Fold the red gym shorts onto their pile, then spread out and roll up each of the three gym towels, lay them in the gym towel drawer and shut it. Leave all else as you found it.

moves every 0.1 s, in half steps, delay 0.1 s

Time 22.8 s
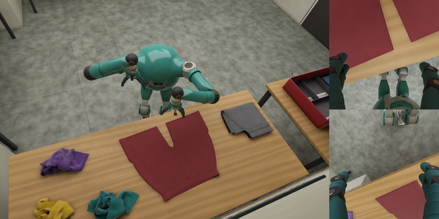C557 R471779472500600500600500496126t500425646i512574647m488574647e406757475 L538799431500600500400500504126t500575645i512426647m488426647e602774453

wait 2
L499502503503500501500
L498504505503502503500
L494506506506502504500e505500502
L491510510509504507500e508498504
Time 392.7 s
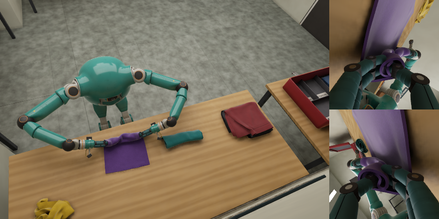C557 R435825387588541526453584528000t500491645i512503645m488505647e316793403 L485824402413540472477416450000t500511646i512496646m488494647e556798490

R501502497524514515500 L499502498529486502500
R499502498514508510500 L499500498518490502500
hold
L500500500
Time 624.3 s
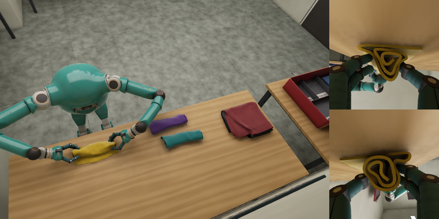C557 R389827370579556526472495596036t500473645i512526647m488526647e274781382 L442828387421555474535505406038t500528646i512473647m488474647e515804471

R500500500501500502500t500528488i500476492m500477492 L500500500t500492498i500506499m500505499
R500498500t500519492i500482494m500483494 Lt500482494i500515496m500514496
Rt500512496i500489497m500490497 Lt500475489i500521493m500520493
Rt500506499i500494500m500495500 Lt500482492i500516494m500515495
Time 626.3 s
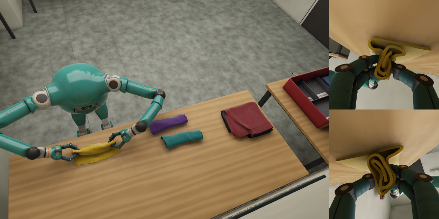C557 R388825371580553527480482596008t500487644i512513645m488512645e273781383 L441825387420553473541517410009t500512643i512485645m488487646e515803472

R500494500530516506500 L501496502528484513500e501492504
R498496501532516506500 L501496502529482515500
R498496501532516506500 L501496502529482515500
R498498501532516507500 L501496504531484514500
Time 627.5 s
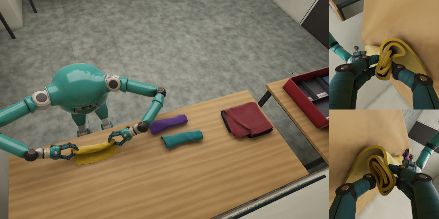C557 R388822372584544532517423561007t500488644i512512645m488513646e272779384 L440822389414544474551577461008t500512643i512486645m488487646e516799474

R496496499532516507500 L503496501531482514500
R498496501532516507500 L503496503531482514500
R498494501532516507500 L501496504528482513500e502486512
R496496499532518507500e490506508 L501496504528482513500
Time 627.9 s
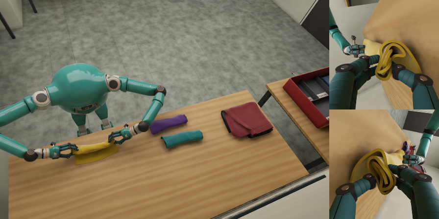C557 R388821372586540532527412539007t500488643i512512645m488513646e272779384 L440822390413540472545588485008t500512643i512486645m488487646e516798476

R496496499532518506500 L503496501531484514500
R496496499532516506500m500479490 L503496503531484514500
R497496499531516508500 L503496503530482513500e500506513
R497498499532516512500e495504504 L501498504532484512500
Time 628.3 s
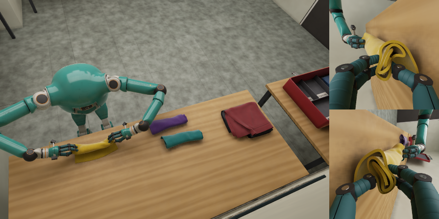C557 R388820372588537531534407514007t500489643i512512645m488513646e270781386 L440821390412538470536593511008t500511643i512486645m488487646e516796477

R497498499532514512500 L503500503532484512500
R497502499534514511500 L503500501532484512500
R497496497532516512500i500481492 L503496501532486512500e500506506
R497498497532514512500 L503498503534486511500
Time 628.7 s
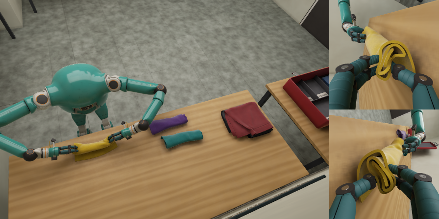C557 R388820372588537531542410487007t500489643i512512645m488513646e270782386 L440820391413537469525590536007t500511643i512486645m488487646e517797479

R497500499532514512500e495500504 L505500502534484511500m500520491
R496502499533514514500 L503500501534484511500
R495498498533514514500 L503498501532486512500e501498502
R497498497532516512500 L505498502532486512500
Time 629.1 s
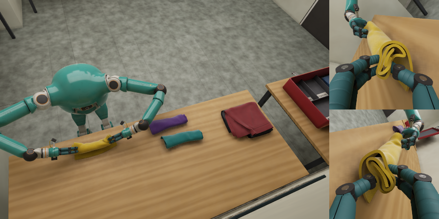C557 R388820372587537531547421462007t500489643i512512645m488513646e270782386 L440820391413537469513580559007t500511643i512487645m488488646e517797479

R497500499532516512500 L505500502534484511500i500520491
R496500499532514512500 L503498503534484511500e499494504
R495500498532514512500e497504503 L503498503534486511500e499504504
R495500498533514514500 L505500502534486511500
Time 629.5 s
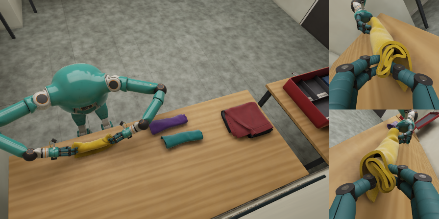C557 R388820372588537531548436440007t500489643i512512645m488513646e270781386 L440820391413537468499563577006t500511643i512487645m488489645e517796479

R495500498533514514500 L504500501531486510500t500477487m500519491
R497498497532514512500 L503498501531484510500
R497500497532514512500 L503500503534484511500e500498506
R495498498533514514500e495498504 L505500502534486511500
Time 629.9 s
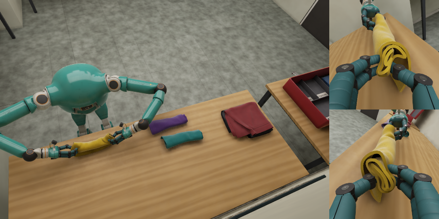C557 R388820372587537532546458422007t500489643i512512645m488513646e270782386 L440820391413537468485542589006t500511643i512487645m488489645e517796480

R496500499533514514500 L505500502534486511500
R496502499532514512500 L503498503534486511500
R497498497532514512500 L503498503532486512500
R497498497533516514500 L504500501532486512500
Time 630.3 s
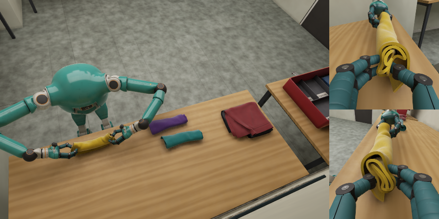C557 R387820372587537532540482410007t500489643i512512645m488513646e270782386 L440819392413537468473518595006t500511643i512487645m488490645e517795480

R497500497533516514500 L504500499533486509500e501502502
R497502497532514512500t500524487 L504500501534486511500
R497500497532514512500 L504500501534486511500
R496500499533514514500 L504500501534484511500
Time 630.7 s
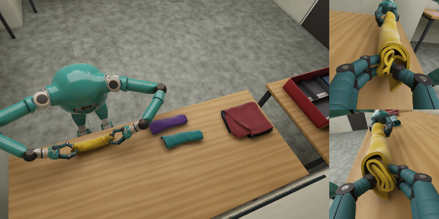C557 R387820372588536531531508405006t500489643i512512645m488513646e270782386 L440820392413537468463492592005t500511643i512488645m488490645e517796480

R496500499533514514500 L502500499532484512500e500502500
R497502497533514514500 L503502501532486512500
R497500497533514514500i500480492 L503500501532488512500
R497498497532514512500i500480491 L503498501534486511500
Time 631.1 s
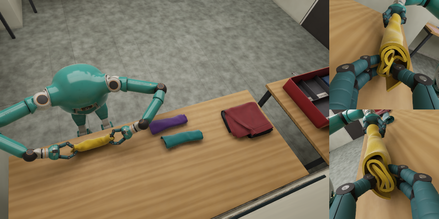C557 R387820372587537531519534408006t500489644i512512645m488513646e270782386 L440820391413537468455467583005t500511643i512488645m488490645e517796480

R497500499532514512500 L503500501534486511500
R497502499533514514500 L504498501532486512500e499506504
R497500499533514514500e500498500 L504500501532486512500
R499500498532514512500 L504502499532486512500m500518491
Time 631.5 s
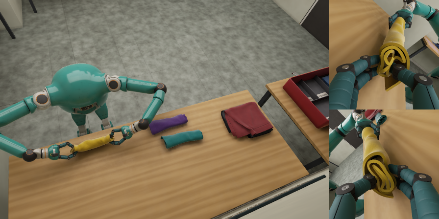C557 R387820372587537531506556417006t500489643i512512645m488512646e270782386 L440819391413537468451444567005t500511643i512488645m488490645e517795480

R497504499532514512500 L502502499534486511500
R497500497532512512500 L504498499534486511500e500500500
R497500499533512514500 L503500501534486511500
R499500498533514514500 L502502499532486512500
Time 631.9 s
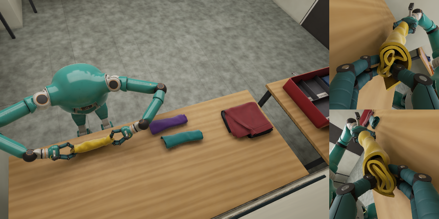C557 R387821372587537532493574433006t500489643i512512645m488512646e270782385 L440820391413537468451426546005t500511643i512488645m488491645e517795480

R499500498533514514500 L502500499532486512500
R497500499532514512500 L502500499532486512500
R497500499522510509500 L502498499522490507500
L503500501510496503500e499502498
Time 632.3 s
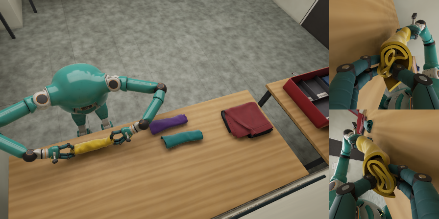C557 R387820372587537532480586454006t500489643i512512645m488512646e271782385 L440820390413537468455414523004t500511643i512488645m488491645e517794480

Ri500479491 L503500501
hold
hold
Rm500479490
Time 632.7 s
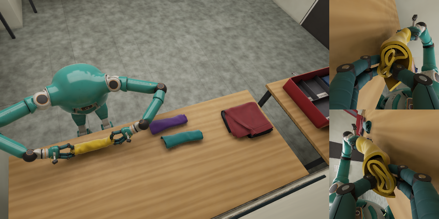C557 R387821372587537532479587456006t500489643i512512646m488512646e270782385 L440820391413537468455413520004t500511643i512488645m488491645e517795480

hold
hold
R501500497486494497500e497510499 L501498497488506491500
R502498495471486496500 L502496495476514485500
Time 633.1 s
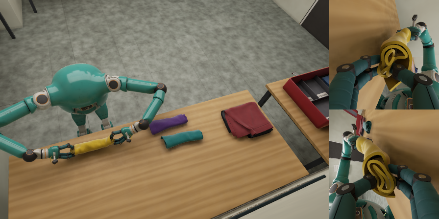C557 R387820372587537532479587455006t500489644i512512646m488512646e270782385 L440820391413538468455413521004t500511643i512488645m488491645e517794480

R502498493466484495500t500524486 L504496492470516483500
R501498491466484493500 L504498494470516483500
R500498494464484494500 L504496494468516482500
R500496494464484494500 L504496494468516482500i500520491
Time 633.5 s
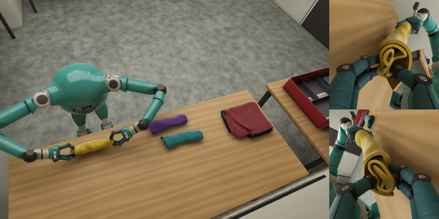C557 R388820370585541532489574433006t500489644i512513646m488511646e271784384 L441819389414542469449426544004t500511643i512488645m488491645e516795478

R502496493464484494500 L504494494468516482500
R502498493466484493500 L504496494470516481500
R499502496466484495500i500478490 L504500499472516482500
R496506501469484496500 L501504504475516484500
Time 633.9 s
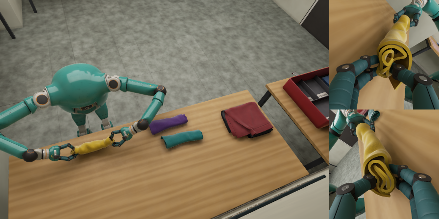C557 R388820369584545530500555417006t500489644i512513646m488511646e272784383 L441819388416546469446445564004t500511643i512488645m488492645e516797476

R495506504471482496500 L500506506476516485500t500477487
R495506504471484496500 L500506506476516485500
R496506501471484498500 L500508506475516484500
R495506504471484498500 L500506506477516483500
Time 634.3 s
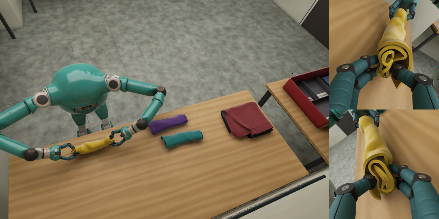C557 R388822370582549530512537408006t500489644i512513646m488511646e272785383 L441820389418549470450463578004t500511643i512488645m488492645e516798476

R495506504471484496500 L500506506477516483500
R495508504471484496500 L500506506477516485500
R492510507476486498500 L500510511481514488500
R491514512481490500500 L498514513485510488500
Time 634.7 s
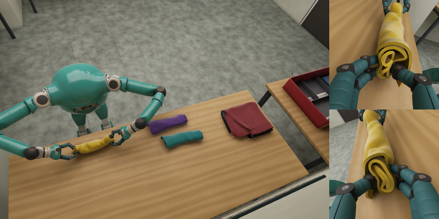C557 R388823371580553529523518404006t500489644i512513646m488512646e272785383 L440822390420553471456482588004t500511643i512488645m488492645e516798475

R490514514484490502500 L497516516488510490500
R490516514485490501500 L498516518490510489500
R490516514485490499500 L498516518490510489500
R490514514485490499500 L497514516490508491500
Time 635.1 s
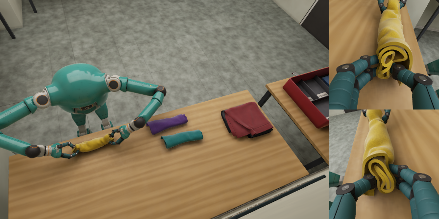C557 R387827374578556529529508405006t500489644i512513646m488512647e271785384 L439826394422556471461492592004t500511643i512488645m488492645e516799477

R492508507490494502500 L500508511494506494500
hold
hold
R497500499
Ri500479490 L504500501t500478488i500519492m500516492
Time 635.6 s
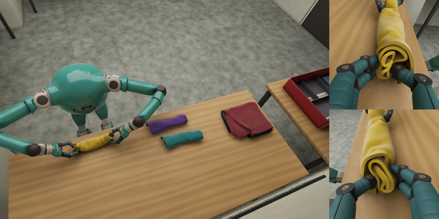C557 R386828376577557528532503405006t500489644i512513646m488512647e271785385 L438827395423557472464497593004t500511643i512488645m488492645e516799478

R498500494t500512493i500490495m500491494 L505500496t500489494i500509496m500505496
R500502489496498501500t500488501i500511500m500512500 L505500492499502496500t500513501i500488501m500484501
R503502486t500471502i500526501m500526500 L507500489t500529502i500473501m500473502
R504502488t500469502i500528501m500529500 L505502490t500532502i500471501m500469501
R505500490t500475500i500523500 L502502489t500526501i500477500m500476501
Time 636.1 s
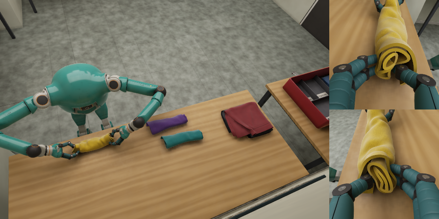C557 R386829374577558528533503405026t500479645i512522646m488521647e272786384 L439827394423558472464497593025t500521644i512478646m488480646e516799477

R507500489497500499500t500490500i500510500m500510500 L502502489t500510500i500490500m500488500
R505500492t500499500i500502500 L501500491t500501500i500498500m500497500
R502500495
R501500497m500499500 L501500497
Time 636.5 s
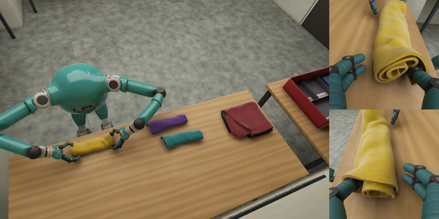C557 R387829372577558527533501406069t500456645i512542647m488542647e273787383 L439828391423558472464498593069t500544645i512458646m488458647e516801475

R501500497 L501500497i500501500
hold
hold
hold
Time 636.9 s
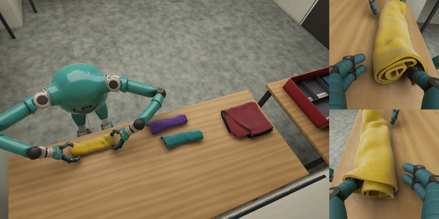C557 R388829371577558527533501405066t500458646i512541647m488541647e273787382 L439828391423558472464498593067t500542645i512459647m488459647e516801474

R493498498 L507498502
R487498494 L512498504
R485498495 L515500505
R488500496 L513500506
R487500494503498501500 L513500506
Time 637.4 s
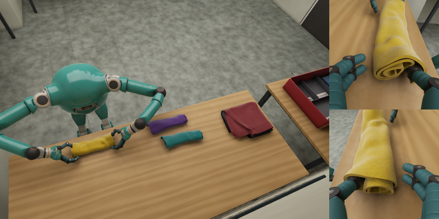C557 R385828371577558527533501405066t500458646i512541647m488541647e272786384 L441827392424558472464498593066t500542645i512459647m488459647e516800476

R485498495 L513498506e503488514
R485498495 L515498505
R487498494 L513498506
L508500504
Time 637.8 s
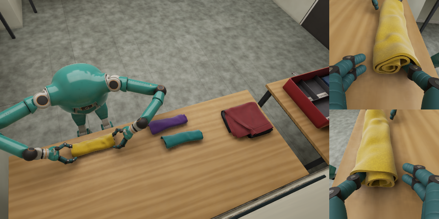C557 R382828370576558528533502406066t500458646i512541647m488541647e270785385 L444827393424558472464498593066t500542645i512459647m488459647e516798478

hold
R500500500
hold
R498500501 L502500499
R490498497500502500500 L510498503
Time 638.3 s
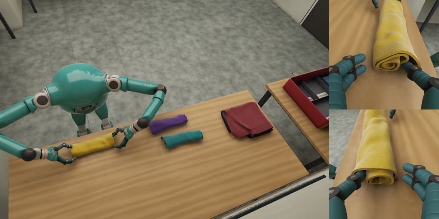C557 R382828369576558529533502406066t500458646i512541647m488541647e270785385 L445827393423558472464498593066t500542645i512459647m488459647e516798479

R483496495 L517496507
R481496494 L520496508499498503500
R480498492 L520498508
R480498492 L522498507
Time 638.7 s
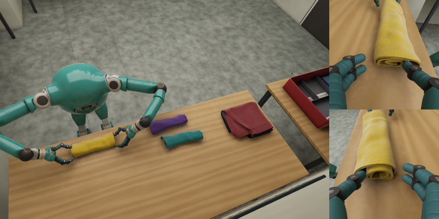C557 R378827368577558528532502405066t500458646i512541647m488541647e268783387 L449826395423557471463498593066t500542645i512459647m488459647e517797482

R481492494499500498500 L520494508
R490476495491494499500 L517478507500502494500
R499460498483486500500 L514464503498502488500
R504454499478480499500 L511456502495504487500
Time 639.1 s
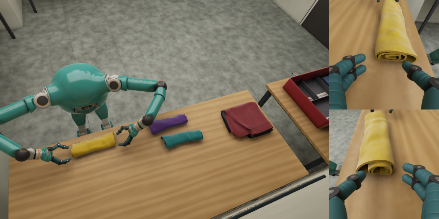C557 R375823367576559528535498407066t500458646i512541647m488541647e267781389 L453823396425559471464499593066t500542645i512459647m488459647e517794484

R504452499477480500500 L512456504495504487500
R504452499477480500500 L512456504497504486500
R506454500478482499500e510488492 L511458507498502488500
R515468501475484501500 L514470503502492487500
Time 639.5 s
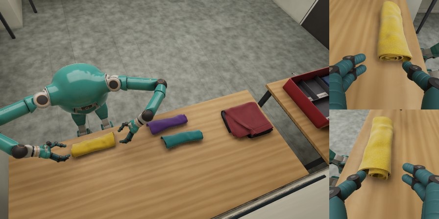C557 R376813366572563528549482415066t500458646i512541647m488541647e268780388 L456814397430566472467506594066t500542645i512459647m488459647e517789484

R524482502468484501500 L516484503503480486500
R529488502466484500500 L515490501505476485500
R531488504465486498500 L515490501505476485500
R531490504465486498500 L515490501505476485500
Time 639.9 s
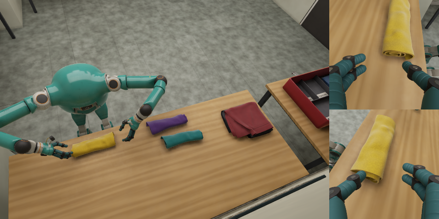C557 R381809367569569521558464428066t500458646i512541647m488541647e272779384 L459810397442574465455507589066t500542645i512459647m488459647e516783487

R531488504466486500500 L515490501505474485500
R529488502464486500500 L515490501505474485500
R529490502464486500500 L515490501505476485500
R531490504466486500500 L515490501507476485500
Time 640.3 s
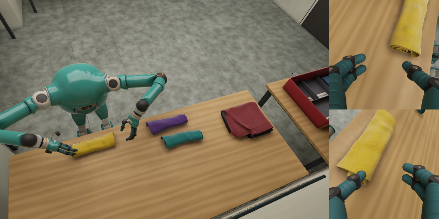C557 R388807367568573509565446447066t500458646i512541647m488541647e276779380 L463808397458581458440510579066t500542645i512459647m488459647e516779489

R530490502466486500500 L515492499507474485500
R529492502466484500500 L515492499505476485500
R529490502466484500500 L515492501505476485500
R529490504466486500500 L513492502507474485500
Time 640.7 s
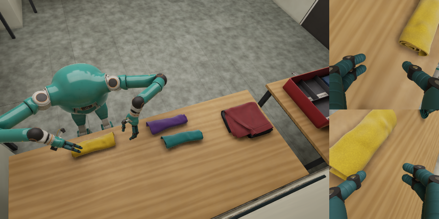C557 R394805367567574498570435470066t500458646i512541647m488541647e282780376 L467806397476586456427514567066t500542645i512459647m488459647e515778486

R531490504465486498500 L513492500505474485500
R530492502465486498500e521494488 L516490498505476485500
R528492501468488499500 L515492499506478487500e496492472
R516494503479492501500 L508494499503486490500e498494482
